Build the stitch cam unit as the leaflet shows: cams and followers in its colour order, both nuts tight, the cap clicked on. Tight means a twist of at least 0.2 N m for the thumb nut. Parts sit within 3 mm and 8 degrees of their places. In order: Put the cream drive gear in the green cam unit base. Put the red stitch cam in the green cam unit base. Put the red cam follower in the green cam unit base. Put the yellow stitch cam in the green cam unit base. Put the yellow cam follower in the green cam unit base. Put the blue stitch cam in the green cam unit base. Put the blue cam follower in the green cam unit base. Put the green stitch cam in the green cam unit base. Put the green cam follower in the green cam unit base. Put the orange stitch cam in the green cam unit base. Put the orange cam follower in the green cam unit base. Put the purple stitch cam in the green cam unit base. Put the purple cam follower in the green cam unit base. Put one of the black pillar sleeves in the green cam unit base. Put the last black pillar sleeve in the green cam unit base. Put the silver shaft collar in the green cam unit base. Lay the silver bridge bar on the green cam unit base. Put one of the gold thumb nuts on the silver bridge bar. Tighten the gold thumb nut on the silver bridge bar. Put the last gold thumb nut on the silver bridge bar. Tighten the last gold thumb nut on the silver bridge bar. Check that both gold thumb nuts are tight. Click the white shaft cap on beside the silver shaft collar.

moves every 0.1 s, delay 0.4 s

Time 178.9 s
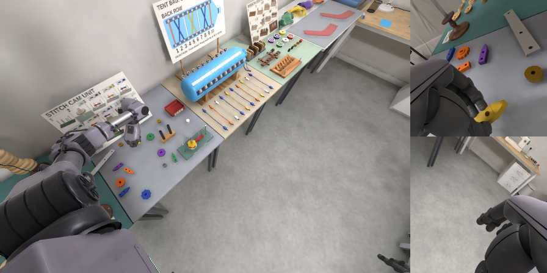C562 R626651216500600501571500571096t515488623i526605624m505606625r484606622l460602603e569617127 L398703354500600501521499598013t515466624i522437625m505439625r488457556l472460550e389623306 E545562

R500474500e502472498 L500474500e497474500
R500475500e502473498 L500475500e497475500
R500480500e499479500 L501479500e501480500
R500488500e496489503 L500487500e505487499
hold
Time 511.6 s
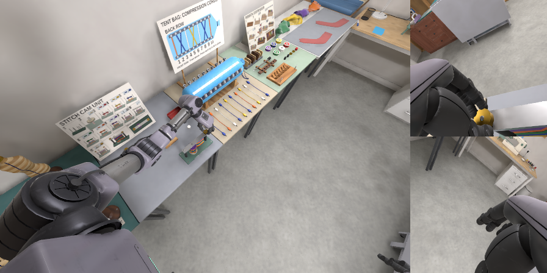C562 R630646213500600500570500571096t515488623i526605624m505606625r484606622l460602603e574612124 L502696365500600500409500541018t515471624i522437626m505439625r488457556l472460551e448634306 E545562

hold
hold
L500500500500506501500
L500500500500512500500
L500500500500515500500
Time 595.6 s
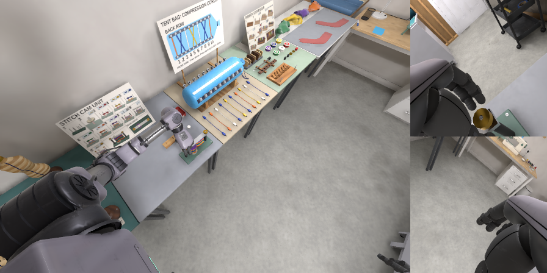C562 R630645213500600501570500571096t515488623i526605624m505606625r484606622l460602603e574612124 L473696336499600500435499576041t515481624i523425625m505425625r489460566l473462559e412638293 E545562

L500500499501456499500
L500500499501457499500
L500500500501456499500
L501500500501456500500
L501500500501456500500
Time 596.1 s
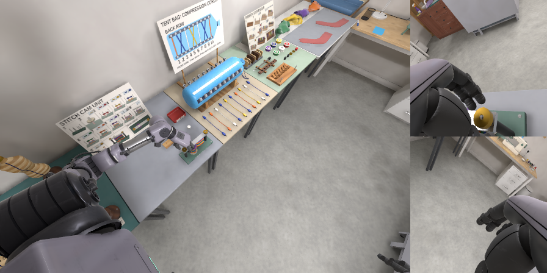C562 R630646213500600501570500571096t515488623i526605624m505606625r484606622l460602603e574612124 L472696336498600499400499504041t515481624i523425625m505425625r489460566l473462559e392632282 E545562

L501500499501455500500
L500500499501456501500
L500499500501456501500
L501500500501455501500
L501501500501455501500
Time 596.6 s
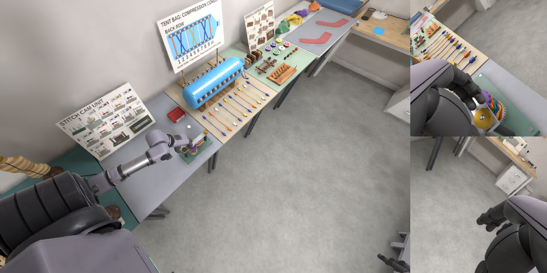C562 R630646213500600501570500571096t515488623i526605624m505606625r484606622l460602603e574612124 L472696336500600498421499439041t515481624i523425625m505425625r489460566l473462559e396639265 E545562

L501500500500456501500
L500500500500455501500
L500500500500456501500
L500500500500456501500
L500500500500455501500
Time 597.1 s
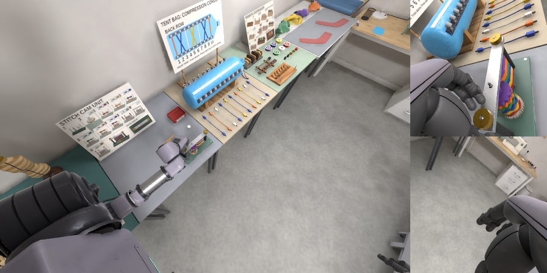C562 R630646213500600500570500571096t515488623i526605624m505606625r484606622l460602603e574612124 L472696336501600499486499401041t515481624i523425625m505425625r489460566l473462559e417649248 E545562

L501500500500456502500
L501500500500460502500
L501499500499468501500
L500499500499479501500
hold
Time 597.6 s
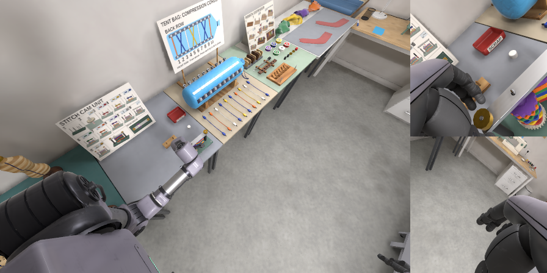C562 R630646213500600501570500571096t515488623i526605624m505606625r484606622l460602603e574612124 L472696335502600500565499424041t515481624i523425625m505425625r489460566l473462559e442653251 E545562

L500500499500497500500
hold
L500500500t500497500i500503500m500503500
Lt500496500i500505500m500505500
Lt500496500
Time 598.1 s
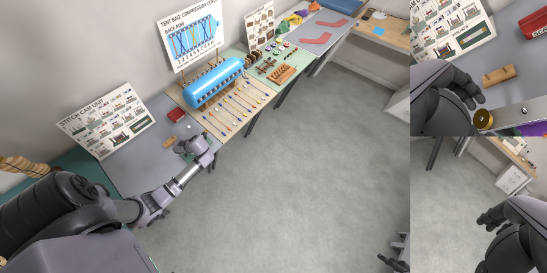C562 R630646213500600501570500571096t515488623i526605624m505606625r484606622l460602603e574612124 L473696336501600500589499455041t515481624i523425625m505425625r489460566l473462559e449653257 E545562

Lt500496500i500505500m500505500
Lt500497500i500505500m500505500
Lt500497500i500505500m500505500
Lt500497500i500505500m500505500
Lt500497500i500505500m500505500
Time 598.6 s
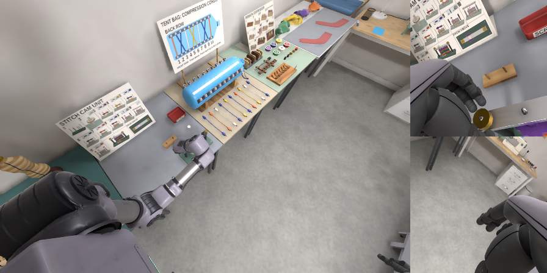C562 R630646213500600501570500571096t515488623i526605624m505606625r484606622l460602603e574612124 L473696336501600500590499456032t515477624i523430625m505430625r489460566l473462559e449653257 E545562

Lt500496500i500505500m500505500
Lt500501500i500501500m500501500
Lt500494499i500503499m500503499r500500499
L501501499t501487497i500506498m500506497r500500497l500500497
Lt501483495i499509497m500508496
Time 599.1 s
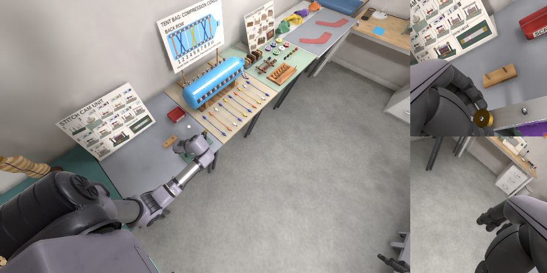C562 R630646213500600501570500571096t515488623i526605624m505606625r484606622l460602603e574612124 L473696336501600500590499456022t515473624i522436626m505436625r489460566l473462559e449653257 E545562

Lr500500497
Lt501484495i499510497m500510496r500500497l500500498
Ll500500498
Lr500500497l500500498
Ll500499498
Lr500499497l500499498
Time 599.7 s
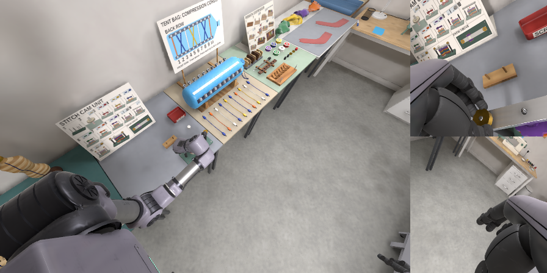C562 R630646213500600501570500571096t515488623i526605624m505606625r484606622l460602603e574612124 L473696336501600501590499456018t515471624i522437625m505437625r489460562l473462556e449653257 E545562

hold
L500500500500504500500r500499498l500499498
L500500499500510500500
L500500499500518500500
L501500500500526500500r500499499l500499499
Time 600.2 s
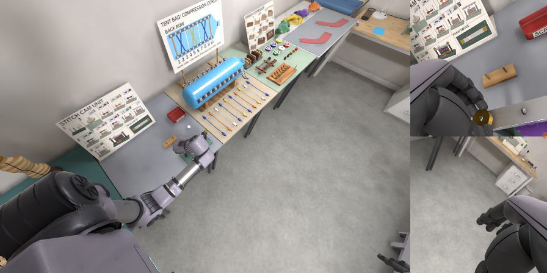C562 R630646213500600501570500571096t515488623i526605624m505606625r484606622l460602603e574612124 L473696336501600501590499456018t515471624i522438625m505437625r488459558l473462553e449653257 E545562

L500501500500531500500
L500501499500533500500
L500500499500532500500
L500500499500533500500
L499500499500533500500
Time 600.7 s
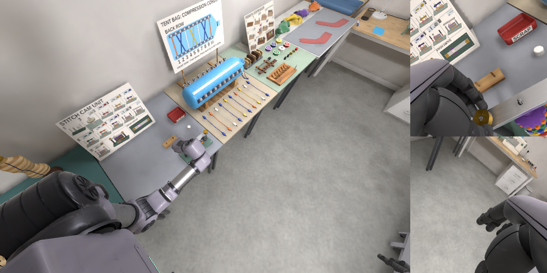C562 R630646213500600501570500571096t515488623i526605624m505606625r484606622l460602603e574612124 L473696336501600500573499432018t516471624i522438625m505438625r488458556l472460551e445653253 E545562

L499500499500533499500
L499500500500533499500
L499500500500534500500
L500500500500533500500
L499500500500533499500
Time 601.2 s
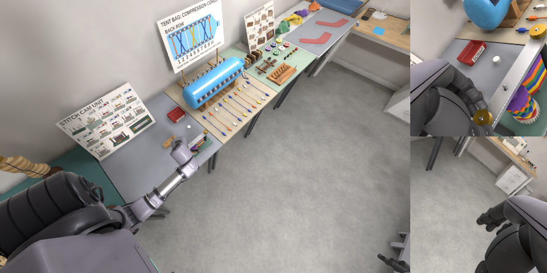C562 R630645213500600501570500571096t515488623i526605624m505606625r484606622l460602603e574612124 L473696336500600499524499403018t516471624i522438625m505438625r488457556l472460551e432652246 E545562

L499500500500532499500
L499500500500533500500
L499500500500534500500
L499500500500534500500
L499500501499533499500
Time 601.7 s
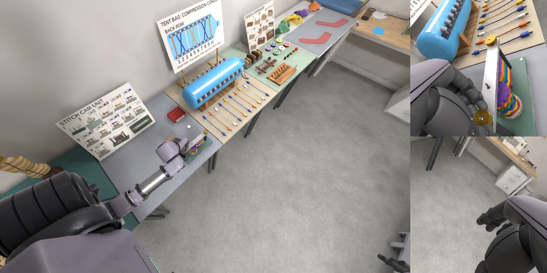C562 R630645213500600501570500571096t515488623i526605624m505606625r484606622l460602603e574612124 L473696336500600499462499407018t516471624i522438625m505438625r488457556l472460551e410647251 E545562

L499500501499533500500
L499500501499533500500
L499500501500533500500
L499500501500533499500t499483495m500508497
L499500501499533500500
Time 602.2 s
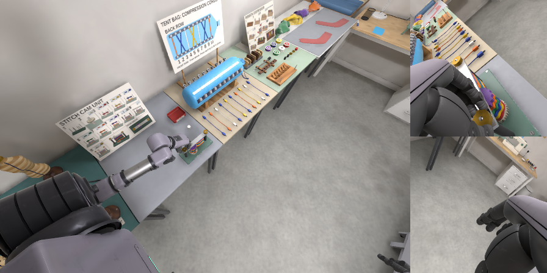C562 R630646213500600501570500571096t515488623i526605624m505606625r484606622l460602603e574612124 L473696336500600499421499439018t516471624i522438625m505438625r488457556l472460551e398640263 E545562

L499500501499534500500
L500500501500533500500
L500500501500533500500
L500500501499533500500
L500500502499534500500
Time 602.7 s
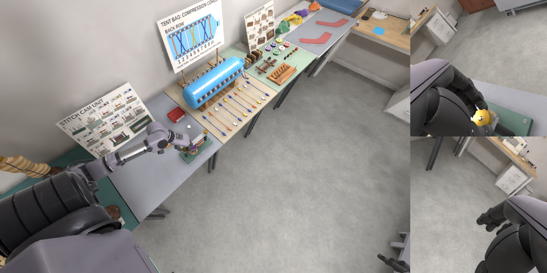C562 R630646213500600500570500571096t515488623i526605624m505606625r484606622l460602603e574612124 L473696335499600500400499492018t515471624i522438625m505438625r488457556l472460551e392632279 E545562

L500500502500533500500
L501500501500533500500
L501499501500533501500
L501499501499530501500
L501500501499524501500
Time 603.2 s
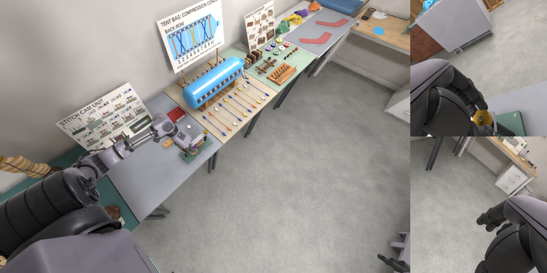C562 R630646213500600500570500571096t515488623i526605624m505606625r484606622l460602603e574612124 L473696335500600500413500549018t515471624i522438625m505438625r488457556l472460551e400633289 E545562

L501500501500515500500
L502500501500508500500
hold
hold
hold
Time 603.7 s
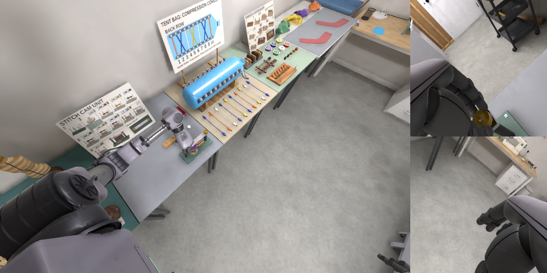C562 R630646213500600500570500571096t515488623i526605624m505606625r484606622l460602603e574612124 L473696335500600500448500585018t515471624i522439625m505438625r488457556l472460551e417639293 E545562

Lt500491498i500504499m500504499
Lt501500500i500501500m500501500
Lt500501500i500499500m500499500
L501500501
Lt499500500i500499500m500499500
Lt499500500i500499500m500498500
Lt499504500i501495500m500495500
Lt499509500i501489500m500491500r500502505l500501504
Lt500509500i501488500m500491500r500501505l501503505
Lt500504500i501493500r500500506l501502506
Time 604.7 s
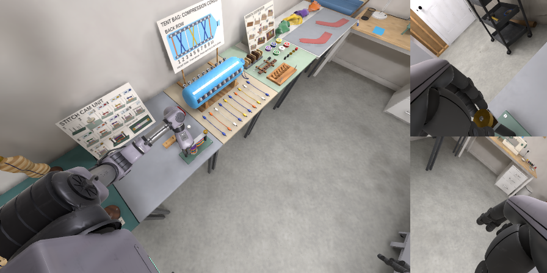C562 R630646213500600501570500571096t515488623i526605624m505606625r484606622l460602603e574612124 L473696336499600500450500586022t515474624i522437626m505437625r488457556l472460551e418639294 E545562

Li500499500m500497500r500501505l500501505
Lt500499500r500501505
L500500500500495500500t500499500r500501503
L500500500500487500500l500500501
L499500500500476500500
